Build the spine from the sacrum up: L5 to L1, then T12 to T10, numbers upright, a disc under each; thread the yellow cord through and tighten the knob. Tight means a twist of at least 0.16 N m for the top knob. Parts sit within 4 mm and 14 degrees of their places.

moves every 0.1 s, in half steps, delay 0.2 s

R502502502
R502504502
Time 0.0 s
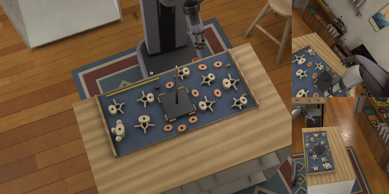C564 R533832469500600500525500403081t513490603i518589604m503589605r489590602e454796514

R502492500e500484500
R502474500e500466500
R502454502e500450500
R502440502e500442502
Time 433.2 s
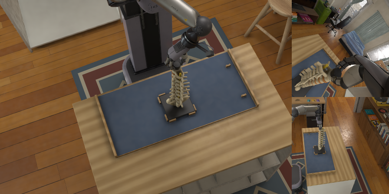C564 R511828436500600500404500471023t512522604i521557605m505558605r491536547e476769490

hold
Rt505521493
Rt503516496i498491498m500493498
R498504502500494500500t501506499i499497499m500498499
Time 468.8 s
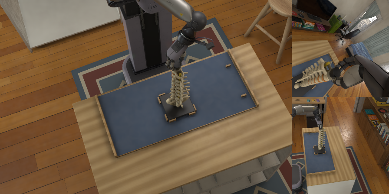C564 R511828436500600500418500443023t510522605i521558606m505556605r491536547e471765494

Rt501496500i500504500m500504500
Rt502492500i500507500m500508500r500499504
Rt502494500i499505500m500506500
Rr500499504
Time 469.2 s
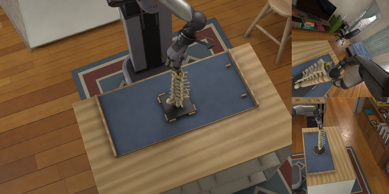C564 R511828436500600500418500443030t510518605i521561606m505560605r491536547e471765494

Rt501499500r500499504
R500504502r500499504
R500494502r500499504
R500482502
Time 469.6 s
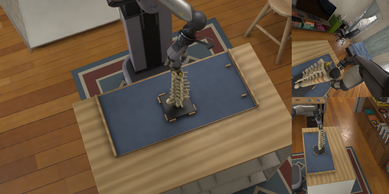C564 R511828436500600500418500443040t512513605i520566606m505566605r491535552e471765494

R496464504
R488450508e480488513
R468442515e461482521
R445444520e443476528
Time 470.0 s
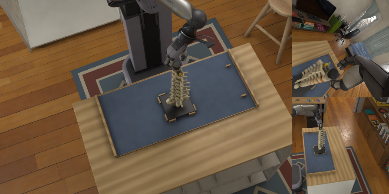C564 R511825436500600500418500443041t512513605i520566606m505566605r491534555e471764494

R423456528e421474530
R411468531e403480521
R419482530e404492507
R437492522e416500495
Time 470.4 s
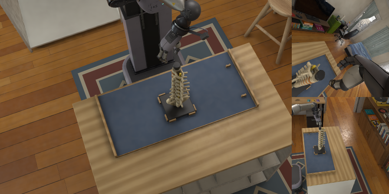C564 R504815439500600500418500443041t512513605i520566606m505566605r491534556e463761498

R464500513e446504492
R484504508
hold
hold
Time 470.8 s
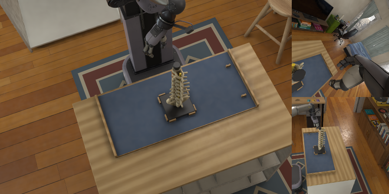C564 R492812443500600500418500443041t512513605i520566606m505566605r491534556e449760499

hold
hold
hold
hold
R502510500
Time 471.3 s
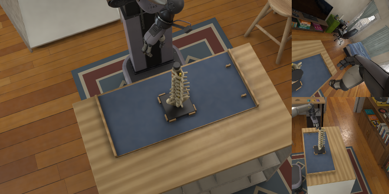C564 R491811443500600500418500443041t512513605i520566606m505566605r491534556e448760499

R500512498
hold
hold
hold
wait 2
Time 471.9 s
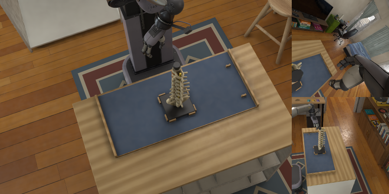C564 R491812443500600500418500443041t512513605i520566606m505566605r491534556e448760498

hold
hold
hold
hold
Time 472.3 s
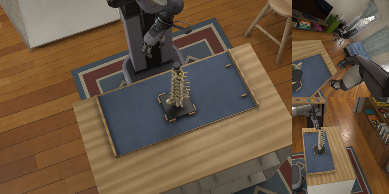C564 R491812443500600500418500443041t512513605i520566606m505566605r491534556e448760498

hold
hold
hold
hold
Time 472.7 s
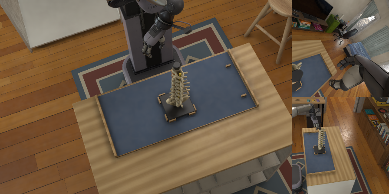C564 R491812443500600500418500443041t512513605i520566606m505566605r491534556e448760498

done
